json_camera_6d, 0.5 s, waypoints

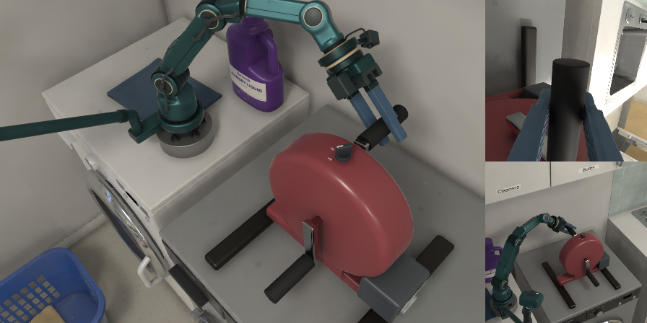R 247 -43 701, 56 82 12, 38 -13 -92, 30. Camera 805, -8 -63 -77
{"arm": {"position": [0.247, -0.043, 0.701], "rotation": [0.738, -0.558, 0.379, 0.377, -0.125, -0.918], "gripper": 0.030}}

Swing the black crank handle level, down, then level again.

{"arm": {"position": [0.199, -0.043, 0.794], "rotation": [0.737, -0.558, 0.382, 0.481, 0.036, -0.876], "gripper": 0.027}}
